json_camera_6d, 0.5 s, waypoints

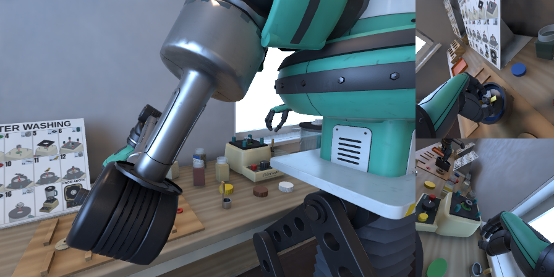R 311 -46 958, -23 94 25, -97 -24 0, 10, tips 15 35 124, 21 59 125, 4 60 125, -12 60 122, -27 62 109. L -239 142 572, 4 97 24, 98 -8 20, 17, tips 15 -25 124, 15 -70 125, 6 -43 71, -10 -41 63, -22 -39 57. Base. Camera 343, -3 -97 -24
{"right": {"position": [0.311, -0.046, 0.958], "rotation": [-0.061, 0.241, -0.969, -0.970, -0.241, 0.001], "gripper": 0.010, "thumb": [0.015, 0.035, 0.124], "index": [0.021, 0.059, 0.125], "middle": [0.004, 0.060, 0.125], "ring": [-0.012, 0.060, 0.122], "little": [-0.027, 0.062, 0.109]}, "left": {"position": [-0.239, 0.142, 0.572], "rotation": [-0.211, -0.226, 0.951, 0.977, -0.084, 0.197], "gripper": 0.017, "thumb": [0.015, -0.025, 0.124], "index": [0.015, -0.070, 0.125], "middle": [0.006, -0.043, 0.071], "ring": [-0.010, -0.041, 0.063], "little": [-0.022, -0.039, 0.057]}, "base": [0.000, 0.000, 0.000]}

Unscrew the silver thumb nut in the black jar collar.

{"right": {"position": [0.311, -0.047, 0.958], "rotation": [-0.061, 0.241, -0.969, -0.971, -0.241, 0.002], "gripper": 0.011, "thumb": [0.015, 0.035, 0.124], "index": [0.021, 0.059, 0.125], "middle": [0.004, 0.059, 0.125], "ring": [-0.012, 0.060, 0.122], "little": [-0.027, 0.061, 0.109]}, "left": {"position": [-0.239, 0.140, 0.572], "rotation": [-0.109, -0.233, 0.966, 0.993, -0.059, 0.097], "gripper": 0.018, "thumb": [0.015, -0.025, 0.124], "index": [0.015, -0.070, 0.125], "middle": [0.006, -0.043, 0.074], "ring": [-0.010, -0.041, 0.065], "little": [-0.022, -0.039, 0.060]}, "base": [0.000, 0.000, 0.000]}
